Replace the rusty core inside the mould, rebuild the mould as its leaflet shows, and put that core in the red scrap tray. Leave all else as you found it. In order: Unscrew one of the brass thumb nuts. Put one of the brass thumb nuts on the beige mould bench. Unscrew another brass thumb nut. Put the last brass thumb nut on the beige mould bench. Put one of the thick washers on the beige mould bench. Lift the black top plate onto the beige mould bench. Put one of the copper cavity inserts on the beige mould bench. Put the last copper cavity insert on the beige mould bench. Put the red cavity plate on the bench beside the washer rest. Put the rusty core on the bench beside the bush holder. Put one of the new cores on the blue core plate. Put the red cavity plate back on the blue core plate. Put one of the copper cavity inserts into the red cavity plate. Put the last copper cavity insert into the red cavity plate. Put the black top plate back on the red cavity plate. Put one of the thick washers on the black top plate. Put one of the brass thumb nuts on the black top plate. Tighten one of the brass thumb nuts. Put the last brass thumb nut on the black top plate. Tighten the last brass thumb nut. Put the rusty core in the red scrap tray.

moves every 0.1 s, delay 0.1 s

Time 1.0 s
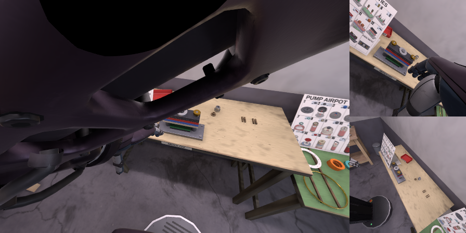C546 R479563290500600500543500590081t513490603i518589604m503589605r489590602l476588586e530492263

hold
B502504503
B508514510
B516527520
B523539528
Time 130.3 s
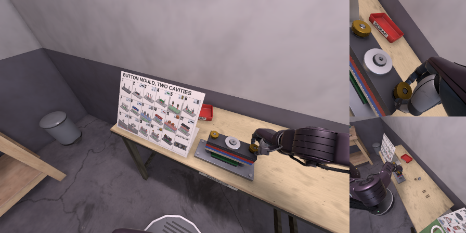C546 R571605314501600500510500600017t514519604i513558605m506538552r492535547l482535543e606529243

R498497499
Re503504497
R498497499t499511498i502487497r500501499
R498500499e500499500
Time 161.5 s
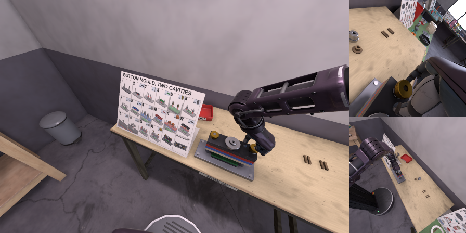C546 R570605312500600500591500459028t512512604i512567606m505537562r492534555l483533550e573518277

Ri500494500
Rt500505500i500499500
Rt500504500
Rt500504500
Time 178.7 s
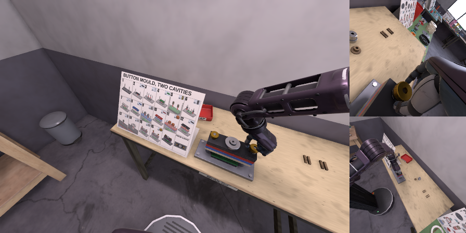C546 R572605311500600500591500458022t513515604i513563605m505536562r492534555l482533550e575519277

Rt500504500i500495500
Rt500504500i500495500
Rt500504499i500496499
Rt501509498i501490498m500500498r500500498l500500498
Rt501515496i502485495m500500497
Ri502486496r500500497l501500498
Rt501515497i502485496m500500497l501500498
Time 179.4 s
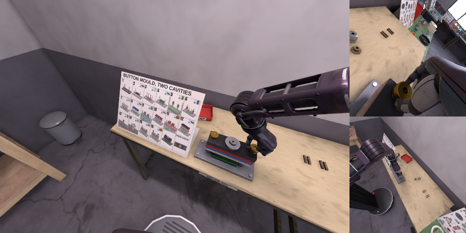C546 R572605311500600500591500458015t512519604i513558605m505536560r492534553l482533548e575519277

Rr500500498
Rt502515496m500500497r500500498l500500498
hold
R499499500501495500500m500500497r500500498l500500498
R499499500501484500500e500493495
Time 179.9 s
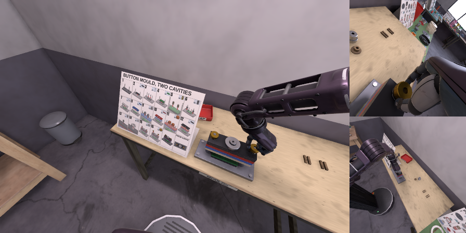C546 R572605311500600500591500459015t512520604i513558605m506536556r492533550l482533546e575519277

R499499500500474500500
R499499500500469499500m500501499r500501498l500501499
R499499500500468500500
R499499500500468500500
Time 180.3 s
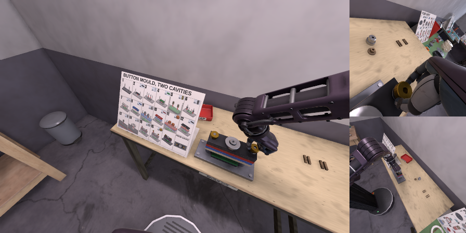C546 R572605312501600500600500491015t514520604i513558605m506537554r492534548l482533544e576516275

R498499500500469500500
R498499500500468500500e510493485
R498499500500468500500e517498483
R498498500500468500500e526506480
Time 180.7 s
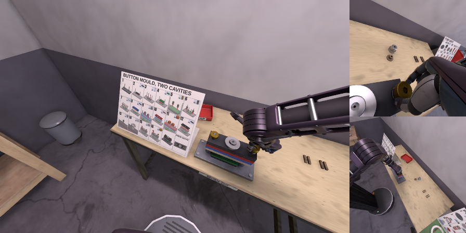C546 R572605312500600500594500533015t514520604i513559605m506537553r492534548l482534544e580514269

R498498500500469500500t499514497i502484496m500501499r499501499l500501499e536516476
R498499500500468500500e541524472
R498499499500468500500e542530469
R498498499501469500500e539533466
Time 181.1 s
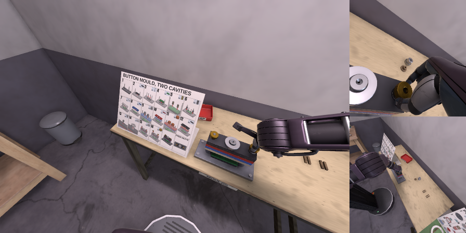C546 R572605313500600500573500569016t513520604i512559605m505538553r491535547l482535543e591519261

R498498499501469500500e535534465
R498498500500469500500e530534465
R498498500500468500500e525532467
R499498500500468500500
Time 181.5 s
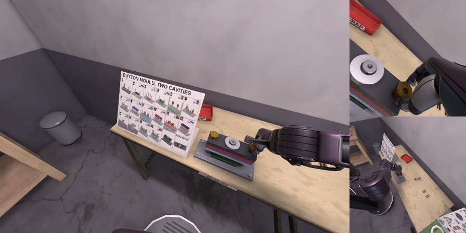C546 R571604313500600500539500592016t512520604i512559606m505538553r491535547l482535543e604531249

R498498499500468500500e514518473
R498498499500468500500
R498498499500468500500
R499499500500468500500
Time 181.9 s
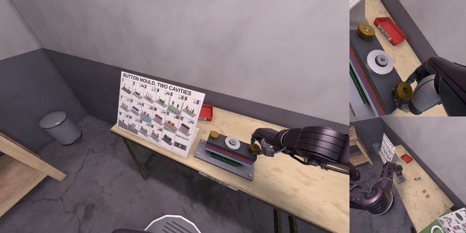C546 R571604313500600500498500600016t511520604i512559606m505538552r491535547l482535543e610539239

R498499500501473500500
R498499500501484500500
hold
hold
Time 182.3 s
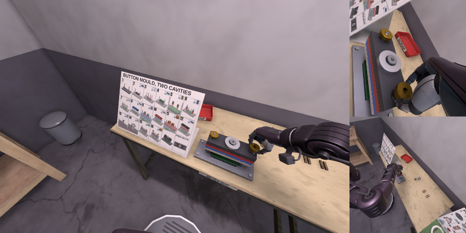C546 R570604314500600501469499595016t511520604i512559606m505538552r491535547l482535543e610538236

hold
hold
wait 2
R499498499t503514496i503484495r500501500
R499496499
